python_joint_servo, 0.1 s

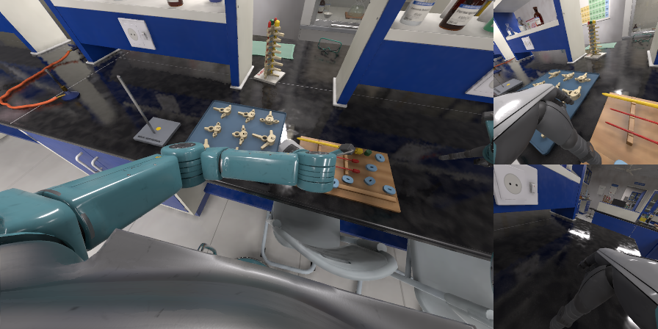R joints 42 40 -6 68 5 -75 86, 585 -597 79, 44 2 -90, 5 -100 0, 72, tips 15 -12 123, 16 106 124, 6 43 74. L joints 60 -2 -80 98 8 -112 135, 465 -67 83, 37 -32 -87, -67 -74 -1, 72, tips 15 12 123, 15 -105 124, 6 -44 74. Torso joints 361. Base. Head 13 55. Camera 120 15 506, 56 13 -82, 23 -97 0
right.servo_j([0.728, 0.702, -0.103, 1.192, 0.088, -1.305, 1.500])
right.gripper.move(0.072)
right.move_thumb(0.015, -0.012, 0.123)
right.move_index(0.016, 0.106, 0.124)
right.move_middle(0.006, 0.043, 0.074)
left.servo_j([1.054, -0.029, -1.398, 1.712, 0.145, -1.954, 2.353])
left.gripper.move(0.072)
left.move_thumb(0.015, 0.012, 0.123)
left.move_index(0.015, -0.105, 0.124)
left.move_middle(0.006, -0.044, 0.074)
torso.move(0.361)
base.move(0.000, 0.000, 0.000)
head.move(0.229, 0.963)

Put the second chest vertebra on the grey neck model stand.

right.servo_j([0.732, 0.701, -0.106, 1.187, 0.086, -1.304, 1.500])
right.gripper.move(0.071)
left.servo_j([1.054, -0.028, -1.397, 1.710, 0.146, -1.951, 2.352])
left.move_index(0.015, -0.106, 0.124)
base.move(-0.004, 0.060, -0.032)
